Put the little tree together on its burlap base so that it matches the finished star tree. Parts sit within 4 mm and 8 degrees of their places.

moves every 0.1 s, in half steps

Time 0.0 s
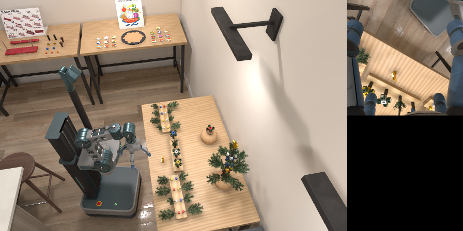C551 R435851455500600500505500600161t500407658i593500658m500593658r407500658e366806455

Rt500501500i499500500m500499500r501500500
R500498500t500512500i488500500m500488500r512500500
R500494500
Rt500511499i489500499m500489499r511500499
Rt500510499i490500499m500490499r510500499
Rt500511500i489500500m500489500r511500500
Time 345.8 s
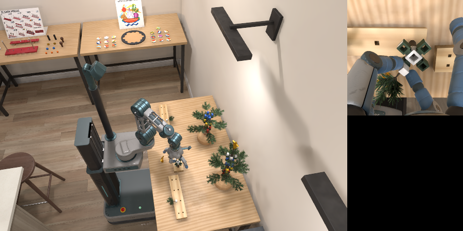C551 R500887465500600504439503420015t500482657i597500656m500515657r402500655e448788499

Rt500495500i514500492m500507500r486500492
Rt500498500i520500488r485500491
Ri517500489r483500489
R502498500r486500490
R502494500i509500493r490500492
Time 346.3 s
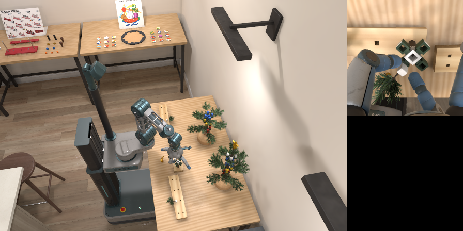C551 R501887465500600504439503420024t500479657i619500643m500521657r380500642e448788499

R502484500r495500495
R502468502r497500497
R505446510
R514424525i501500499
R522418548500498500500
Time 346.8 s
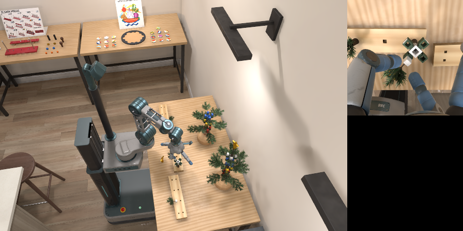C551 R503873469501600503439503420024t500479657i624500638m500522657r376500638e444789503

R526428576
R526440596500496502500
R523450612500492500500
R512460619502486500500
R498466625502482500500
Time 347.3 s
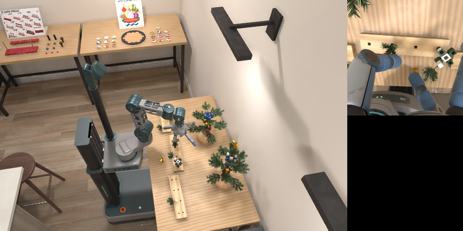C551 R508859496500600503446503416024t500479657i624500638m500522657r376500638e438789509

R484478624500476500500
R470494623500472500500
R456508620500466500500
R446522617500460498500
R435536608500458498500
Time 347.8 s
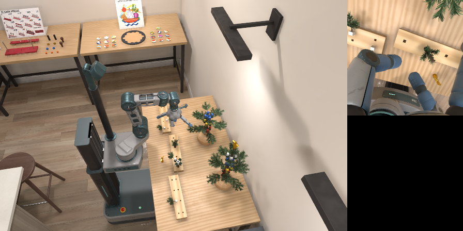C551 R497860528500600502473502404024t500479657i624500638m500522657r376500638e427789513

R426550595498456500500
R426560578498456500500
R431572568500458500500
R442582553500464500500
R457592536500474500500
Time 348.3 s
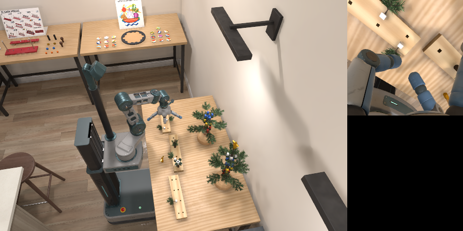C551 R479879547500600499510499400024t500479657i624500638m500522657r376500638e419790514

R474586520500484500500
R487564509502492500500
R494536502
R500514500
hold
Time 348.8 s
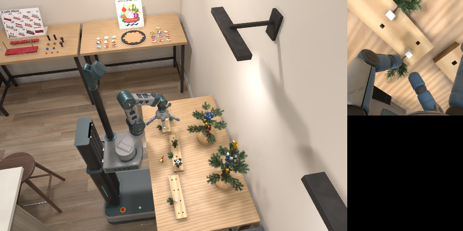C551 R477891549500600500515500401024t500479657i624500638m500522657r376500638e423789517

hold
R500500498
R502514498
R506540498e526496524
R510556497e537498537
R510554499e537500537
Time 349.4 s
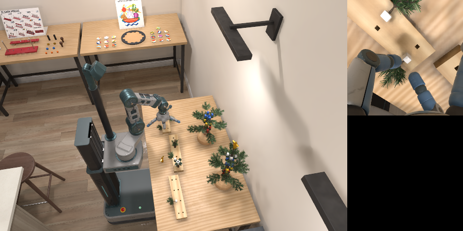C551 R478898548500600500515500401024t500479657i624500638m500522657r376500638e428788521

R508540501500500500500e530504528
R506524499e520504518
R504514498
hold
hold
